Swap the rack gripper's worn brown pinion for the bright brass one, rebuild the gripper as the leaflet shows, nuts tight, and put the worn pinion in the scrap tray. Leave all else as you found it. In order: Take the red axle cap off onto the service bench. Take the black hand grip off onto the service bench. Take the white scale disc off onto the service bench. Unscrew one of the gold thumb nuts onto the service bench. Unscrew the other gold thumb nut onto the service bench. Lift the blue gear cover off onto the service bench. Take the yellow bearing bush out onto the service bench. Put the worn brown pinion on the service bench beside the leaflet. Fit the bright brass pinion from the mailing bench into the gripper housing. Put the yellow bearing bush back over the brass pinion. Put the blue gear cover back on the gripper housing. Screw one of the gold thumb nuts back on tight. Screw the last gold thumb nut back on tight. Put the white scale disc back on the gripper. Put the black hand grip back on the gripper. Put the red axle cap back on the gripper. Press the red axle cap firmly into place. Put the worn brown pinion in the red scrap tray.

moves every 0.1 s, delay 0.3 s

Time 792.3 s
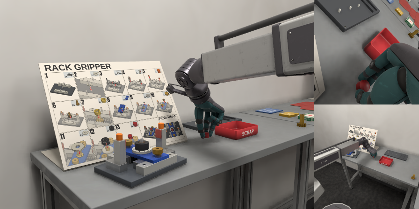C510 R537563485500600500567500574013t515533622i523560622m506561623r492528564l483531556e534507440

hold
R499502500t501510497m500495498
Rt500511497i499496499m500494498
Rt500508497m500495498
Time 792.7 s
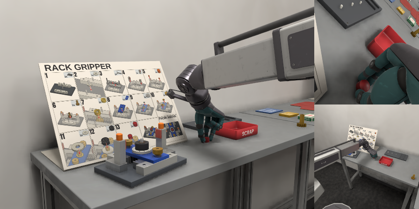C510 R538566485500600501567499574014t515532622i524560622m506562622r492528564l483531556e534511441

Rt500503500i500499500m500498500r500500499
Rt500499500i501500500m499500500r500499500l499500500
R499501500t500499500i500501500m500501500r499500500l499500500
R499501500t500498500r500501500l501500500
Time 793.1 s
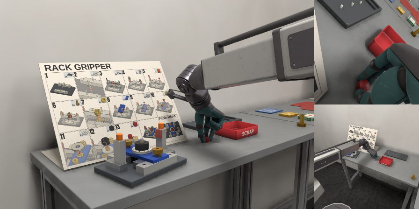C510 R538566485500600501567500574014t515533622i524561623m507562623r492529564l483531556e534511441

R499500500t500498500i499501500m500501499r500501500l501500500
R499498500t500496500i500503500m500503499
R499487500t500492500i500509500m500508500r500500503l500500502
R498474499t500490500i500511500m500510500r500501507l500500508
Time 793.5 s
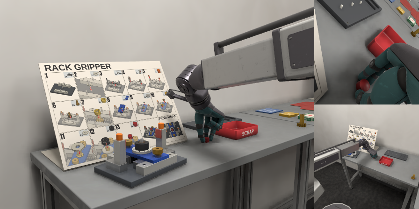C510 R537566485500600501567499574016t515532622i524562623m507563623r492529565l483531556e534511441

R491463491t500490501i500511500m500511501l500500507
R483458482t500492500i500509499m500509500r499500503l500501509
R476462473r499501503
R470469467r499501503l500501505
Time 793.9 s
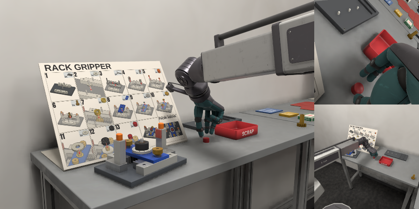C510 R537558485500600501567499574034t515523622i524572624m506572622r492530569l483530561e534506440

R466476462r500501503l500502505
R464482460r500501503l500501502
R463487459r500500502l500501502
R462490459l500500502
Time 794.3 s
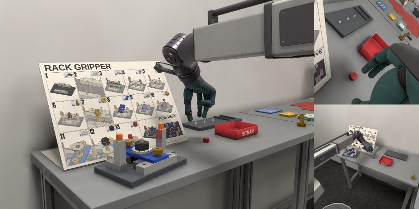C510 R526543473500600501567499574047t515517622i524579623m507579622r491531575l482531567e526493430

R462491460r500500501
R462492460
R462495459
R463500458498500500500
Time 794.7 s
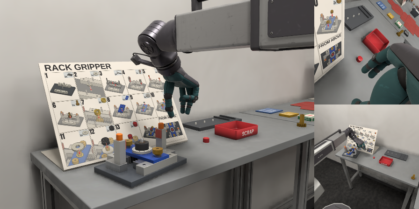C510 R511538455500600502567499574048t515516622i524579623m507579622r491531578l481532570e514487415

R466510461
R470519466
R479526477
R489526489
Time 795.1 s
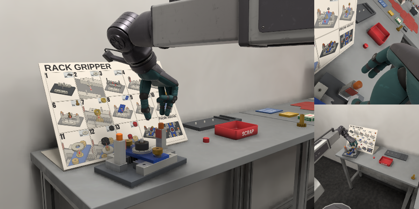C510 R495536438500600501567499574048t515516622i524579623m507579622r491532578l481532571e501485401

R497517497
R500506500
hold
R500500501
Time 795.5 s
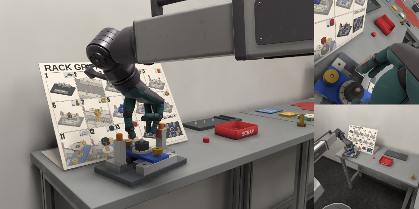C510 R488546429500600500567499574048t515516622i524579623m507579622r491532578l481532571e493493392

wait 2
R501507501500499500500
R501513501500498500500
R500514501500497500500
R500510501
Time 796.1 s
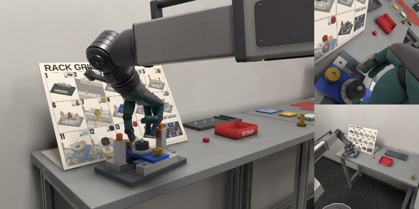C510 R488547429500600500567500574048t515516622i524579623m507579622r491532578l481532571e493494392

R500505501
hold
hold
R501501501t500501500i500498500m500499500
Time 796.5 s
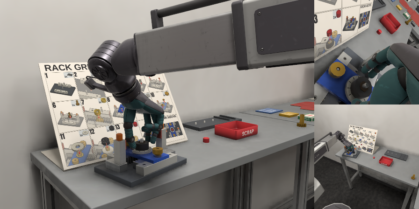C510 R488552429500600500565500576048t515516622i524579623m507579622r491532578l481532571e493498392

R501502501t500504500i500495500m500496500
hold
Ri500495500m500496500
Ri500496500m500496500
Rt500503500i500496500m500496500
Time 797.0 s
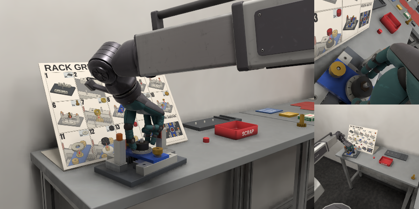C510 R488552429500600500565500576045t515517622i524577623m506578622r491532578l481532571e493499392

Rt500503500i500496500m500496500
Rt500504500i500496500m500496500
Rt500504500i500496500m500496500
Rt500504500i500496500m500496500
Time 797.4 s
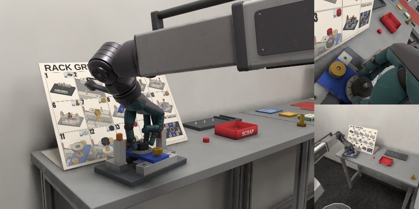C510 R488552429500600500565500576037t515520622i524571623m506573622r491532578l481532571e493499392

Rt500499500i500501500m500496500
Rm500496500
Rt501507498i499497499m500499499r500500499l501500499
Rt501514497i499493499m500496498r500499496l502500497
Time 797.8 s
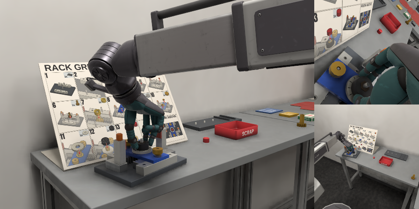C510 R488552429500600500565500576029t515524622i524568623m506568623r491532578l481532571e493499392

Rt501518495i499490498m499493497l502499496
Rm499492497r500499496l502499496
Rr500499496l502499496
Rm500492497r500499496l501499496
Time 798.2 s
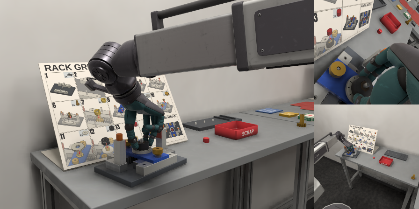C510 R488552429500600500565500576028t515525622i524568623m507567622r491531577l482532569e493499392

Rr500499496l501499496
Rr500499496l501500496
Rr500499496
Rr500499496l501500498
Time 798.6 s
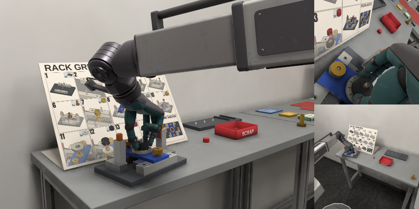C510 R488552429500600500565500576026t515525621i524567623m506567622r492530572l483530563e493499392

Rr500499496l500500498
R500499500
R500498500r500500496l500501499
R500497501
R500496501
R500494501
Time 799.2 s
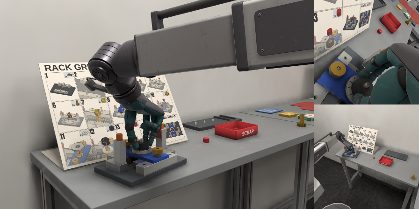C510 R488552429500600500565500576026t515525622i524567623m506567622r492528567l483530558e493499392

R500492501
R500490501
R500488501
R500487501
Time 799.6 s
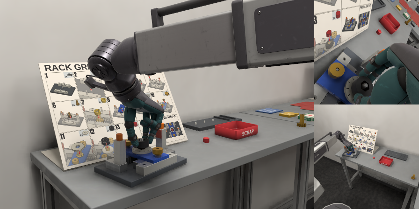C510 R488551429500600500565500576026t515525622i524567623m506567622r492529565l483531557e493498391

R500489501
R500493501
hold
hold
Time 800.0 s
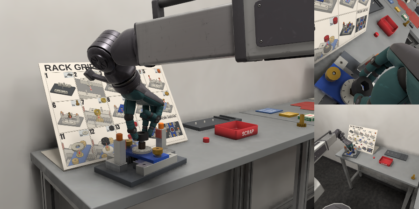C510 R488546429500600500565500576026t515525622i524567623m506567622r492529565l483531557e493493391

hold
R503491504500496501500
R507481509500492501500
R515479518500483500500
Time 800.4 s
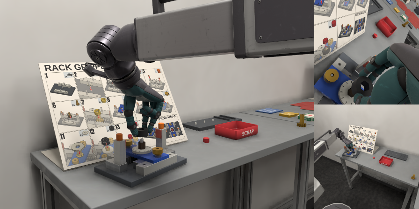C510 R488544429500600500565500576026t515525622i524567623m506567622r492529565l483531557e493492391

R522484528500474500500
R528491537500465501500
R531499542501461501500
R531510541501461501500
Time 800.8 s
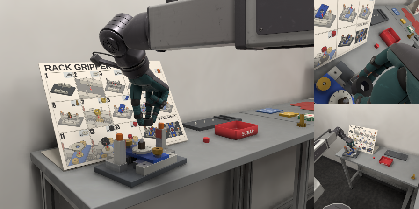C510 R492537434500600500550500586026t515525622i524567623m506567622r492529565l483531557e499487393

R529521537501464501500
R523532530501471501500
R517541522501479501500
R511546514501487501500
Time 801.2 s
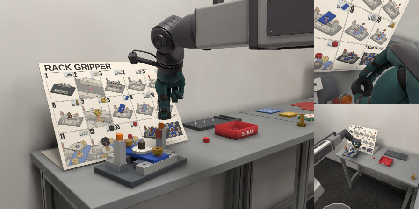C510 R504539450499600499498501600026t515525622i524567623m506567622r492529565l483531557e522486403

R507546509501493501500
R503536505500497501500t503516496i498490498m500493498r500500498l501500500
R501524502
R500515500
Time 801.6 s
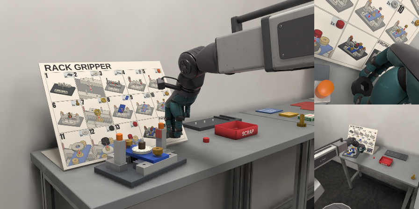C510 R510555458499600500471500596026t515525622i524567623m506567622r492529565l483531557e536499412

R500510499
R499505500
hold
hold
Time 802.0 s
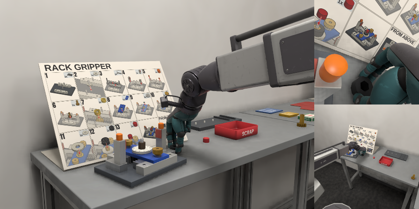C510 R511565459498600499470500595026t516525622i523567623m507567622r492528564l483530557e537509414

R500501500500499500500t501508498i500495499m500497499r500500499
Rt499500500i500501500m500501500r500500501
Rt500499500r499500500
Rr500500499
R500500501t500499500i500501500m500501500r500500499
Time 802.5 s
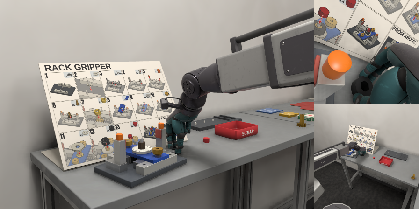C510 R511565458498600500469499595027t516525622i524567623m507567622r493528564l483530557e538510414

R500498501t500499500
R501487500t500495500i500505500m500505500r500500501l500500501
R501473499500501500500t500493500i500509500m500509500r499501506l500500506
R499458497500504500500t500493500i500509500m500510500l500499507
R495449494500508500500l499501509
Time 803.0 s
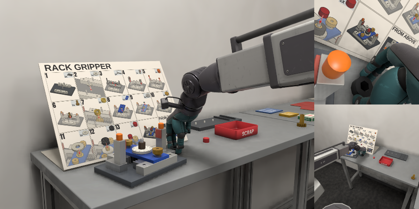C510 R511565458498600500469500595031t515523622i523569623m507569623r493528565l483530557e538510414

R489447487500514499500r500501503l500501505
R483452479500522499500r500501503l500501504
R474465469499532499500r500501503
R468479462499539499500r499501503l500501502
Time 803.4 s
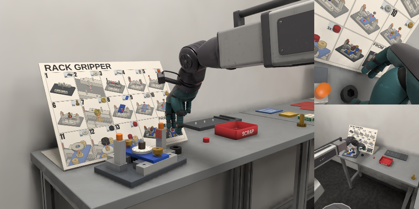C510 R510547456498600500477499597048t515516622i523579623m507579623r492530572l482530564e536496411

R465495458500543499500r499501503l500501502
R466509459500542499500l500501502
R472524466499535499500l500501502
R480534476499526499500r500500501l500501502
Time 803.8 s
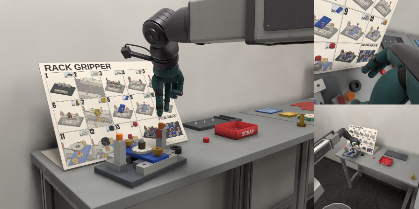C510 R499534442498600500524500597049t515515622i523579623m507580623r491531576l482531567e519483400

R489538487498515499500l500501502
R495534494498507499500
R499520499
R500507500
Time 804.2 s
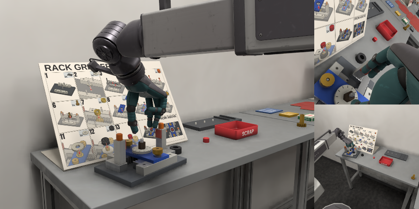C510 R489544429499600501565500576049t515515622i523579623m507580623r491531578l482532569e496490392

hold
hold
R500507501
R500512501
R500513501
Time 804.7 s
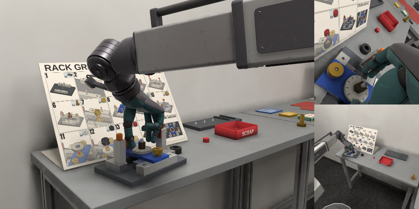C510 R488551428500600500567500574049t515515622i523579623m507580623r491531579l481532570e493498392

R500509501
R500505501
hold
hold
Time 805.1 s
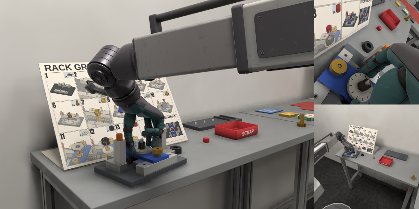C510 R488554428500600500567500574049t515515622i523579623m507580623r491531579l481532570e493501392

Rt500508499i500496500m499497500r500500498l501500500
Rr500499496l501499498
Rm500496500l501499497
R500502501t500506499r501499496l501499497
Ri500496500r500499496l501500498
Rt500505500i500496500m500497500
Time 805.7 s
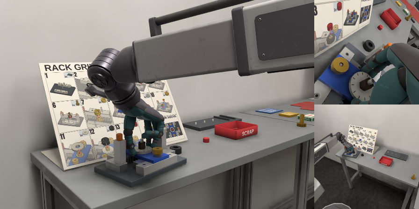C510 R488556428500600500567500574047t515517622i524579623m506579623r491531577l482532569e493502392

Rt500507499i500496499m500496499r500500497l501500498
Rt501509498i500495499m500495499r500500497
Rt501510498r500500497l501500498
Rt501512498i499495500m500494499r500499497l500500498
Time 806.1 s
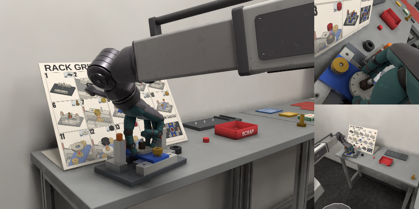C510 R488556428500600500567500574040t515521621i524575623m506576623r491530573l482531566e493502392

Rt501513498m500493499
Rt501514497i499494500r500500497l501500498
Rt501516496i500493499m499491498r500500497l501500498
Rt501518495i500491499m499490498r500500497l501500498
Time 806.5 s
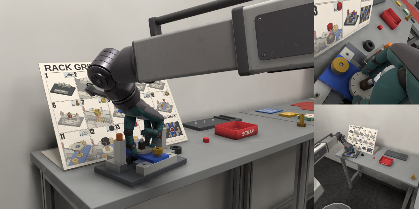C510 R488556428500600500567500574038t515522622i523573623m507575622r492530570l483531563e493502392

Rt501519495m499489498r500500497
R500502501t502521494i499490498m500489497r500500497l501500498
hold
R500501501t502523493i499489498m500488496r500500498l500500498
hold
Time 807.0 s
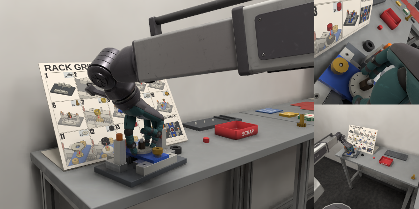C510 R488556428500600500567500574036t515522622i524572623m506574623r492529566l483531560e493502392

R500500501l500500499
R500499501l501500499
R499498501
R499497501
hold
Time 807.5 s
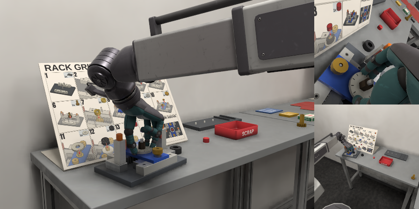C510 R488555428500600500567500574036t515522622i524572623m506574623r492529564l483531558e493502392

hold
hold
R500498501t502520494i499489498m499489497r500499499
R500495501t502518496i499491499m499491498
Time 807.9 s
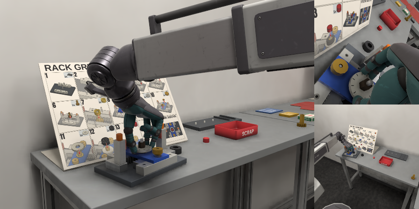C510 R488555428500600500567500574037t515522622i524573623m507574623r492529564l483531557e492501392

R501492501t502516496
R501491501t502515496i499492499m500492498
R501489501t502514497m500493498r499500499
R500488501t502513497
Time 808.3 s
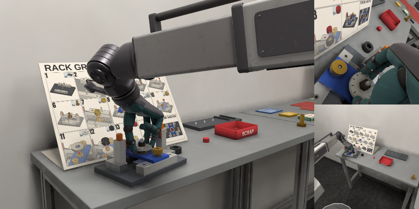C510 R488553428500600500567500574038t515521622i524574623m506575623r493529564l483531557e492500392

R500488501i499493499
R500489501t501513497m500494499
R501493501
Rt500512497
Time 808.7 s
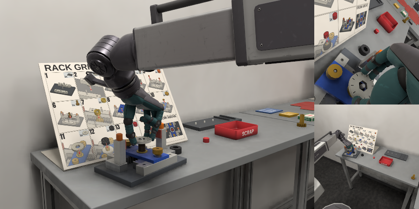C510 R488548428500600500567500574039t516520622i524574623m506574623r492529563l483531557e493496392

hold
R500500501
R500498501
R502488503500497500500t501512498
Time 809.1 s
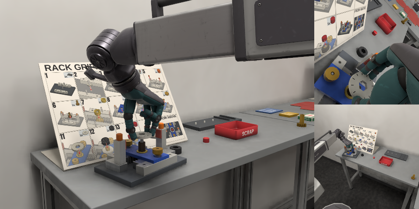C510 R488546428500600500567500574039t515520622i524574623m506575623r492529563l483531557e493494392

R506477508500492500500
R514474519500482500500
R523478531500471500500
R530486540500462500500
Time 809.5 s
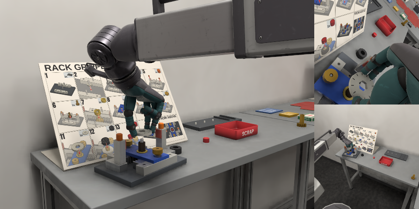C510 R488543429500600500565500576039t515520622i524574623m506575623r492529563l483531557e493492392

R534496544500457500500
R533510544501457500500
R530523540501461500500
R523537532502470500500
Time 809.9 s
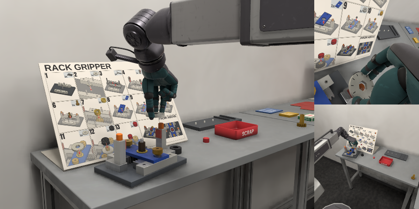C510 R498535442501600499526501597039t515520622i524574623m506574623r492529563l483531557e510484397

R516545522502480500500
R508543512501489500500
R503534505
R501520502
